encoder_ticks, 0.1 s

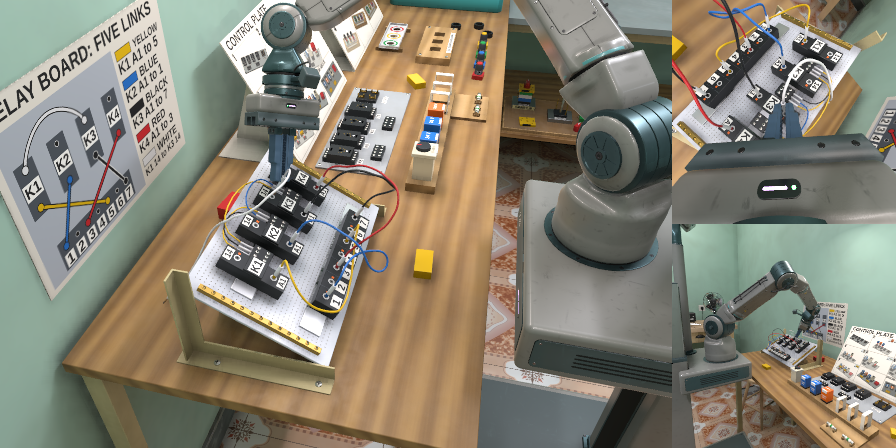R joints 49 50 60 99 -11 55 -132, 561 38 174, -7 54 -84, 67 64 36, 5. Torso joints 528. Base. Camera 280 762 708, 20 -74 -64, -97 -25 -1
2608,2617,2732,3180,1928,2673,551,5,528,0,0,2048

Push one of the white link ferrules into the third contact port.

2607,2619,2730,3177,1927,2673,552,0,528,0,0,2048
